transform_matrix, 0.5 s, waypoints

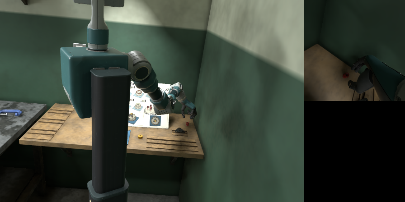R 335 -719 67, -1 1 -100, -49 -87 -1, 33, tips 15 23 124, 24 71 125, 6 71 125, -10 40 66, -21 40 59. Base. Camera -784 253 757, 79 -48 -38, -48 -87 9
matrix: 0.871 -0.492 -0.009 0.335 -0.492 -0.871 0.013 -0.719 -0.014 -0.007 -1.000 0.067; gripper: 0.033; thumb: 0.015 0.023 0.124; index: 0.024 0.071 0.125; middle: 0.006 0.071 0.125; ring: -0.010 0.040 0.066; little: -0.021 0.040 0.059
base: 0.000 0.000 0.000

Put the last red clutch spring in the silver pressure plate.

matrix: 0.871 -0.491 -0.010 0.337 -0.491 -0.871 0.009 -0.727 -0.013 -0.003 -1.000 0.017; ring: -0.010 0.040 0.065; little: -0.022 0.040 0.059
